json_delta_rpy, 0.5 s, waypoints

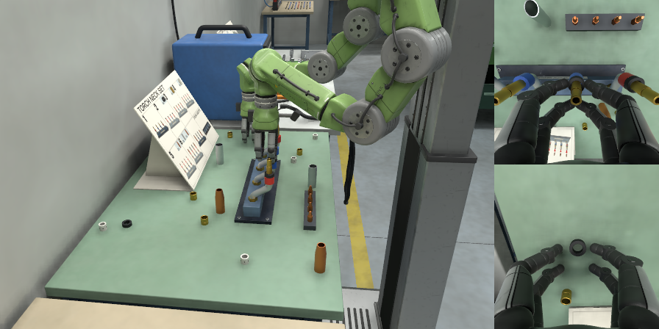R 430 -390 15, 0 0 -100, 0 100 0, 40, tips 18 -28 147, 18 28 147, -18 28 147, -18 -28 146. L 331 22 134, 0 0 -100, 3 100 0, 22, tips 18 18 147, 18 -20 147, -18 -8 146, -18 5 146. Base. Camera 230 1089 652, 13 -88 -45, -99 -13 -3

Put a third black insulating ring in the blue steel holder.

{"right": {"position": {"x": -0.8, "y": 1.2, "z": -1.7}, "rotation": {"roll": 0.0, "pitch": 0.1, "yaw": 0.0}, "grip": 0.33, "thumb": {"thumb_x": 0.0, "thumb_y": -0.2, "thumb_z": 0.0}, "index": {"index_x": 0.0, "index_y": 1.2, "index_z": 0.5}, "middle": {"middle_x": 0.0, "middle_y": 0.9, "middle_z": 0.8}, "ring": {"ring_x": 0.0, "ring_y": -0.3, "ring_z": 0.9}}, "left": {"position": {"x": 0.4, "y": -0.3, "z": -0.5}, "grip": 0.36, "thumb": {"thumb_x": 0.0, "thumb_y": 12.1, "thumb_z": 0.1}, "index": {"index_x": 0.0, "index_y": -11.4, "index_z": 0.0}, "middle": {"middle_x": 0.0, "middle_y": -18.8, "middle_z": 0.0}, "ring": {"ring_x": 0.0, "ring_y": 20.8, "ring_z": 0.0}}, "base": {"forward": 0.1, "left": 0.1, "turn_left": 0.0}}
